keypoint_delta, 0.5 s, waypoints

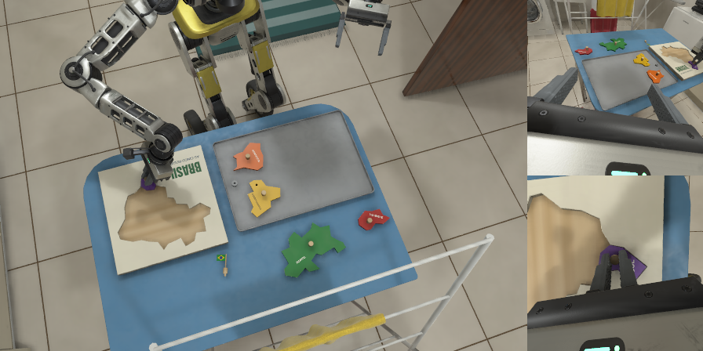R -298 1176 418, -42 88 -23, -47 1 88, 14. L 309 962 745, -20 36 -91, -97 5 24, 110. Base. Camera 1219, 4 94 35, 100 -4 0

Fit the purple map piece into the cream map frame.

R500502500511500481490501520
